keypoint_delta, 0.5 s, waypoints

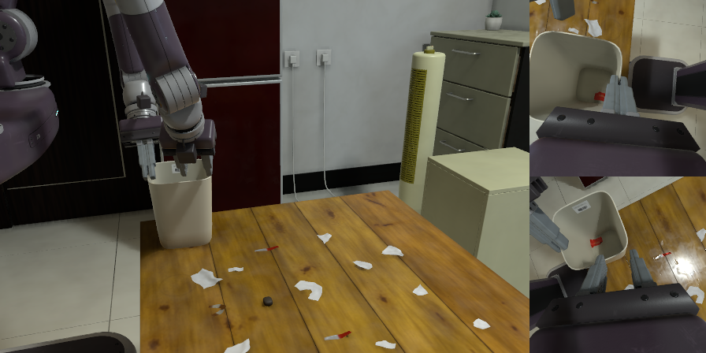R -142 317 841, 1 82 57, 100 0 -2, 40. L -258 354 906, 16 82 -55, -98 6 -19, 3. Camera 1092, -1 37 93, 100 2 0

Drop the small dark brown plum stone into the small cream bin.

R548559415507500517561500473 L500501500505499501496500499
